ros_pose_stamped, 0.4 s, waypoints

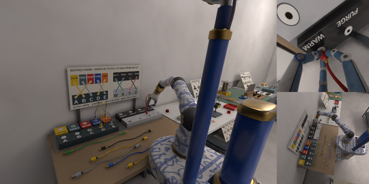R 700 -282 70, 40 21 -89, 78 43 45, 12, tips 0 -12 145, 13 8 146, -13 8 146. Base. Camera -284 596 611, 76 -58 -30, -59 -81 6
pose: {position: {x: 0.7002, y: -0.2821, z: 0.0704}, orientation: {x: 0.496, y: 0.837, z: 0.198, w: 0.119}}
gripper: {position: 0.0121}
thumb: {thumb_x: 0.0000, thumb_y: -0.0115, thumb_z: 0.1452}
index: {index_x: 0.0130, index_y: 0.0085, index_z: 0.1460}
middle: {middle_x: -0.0126, middle_y: 0.0084, middle_z: 0.1459}
base: {forward: 0.0000, left: 0.0000, turn_left: 0.000}

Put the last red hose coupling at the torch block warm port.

pose: {position: {x: 0.7021, y: -0.2821, z: 0.0837}, orientation: {x: 0.501, y: 0.849, z: 0.149, w: 0.082}}
gripper: {position: 0.0166}
thumb: {thumb_x: 0.0000, thumb_y: -0.0145, thumb_z: 0.1455}
index: {index_x: 0.0155, index_y: 0.0093, index_z: 0.1464}
middle: {middle_x: -0.0139, middle_y: 0.0094, middle_z: 0.1462}
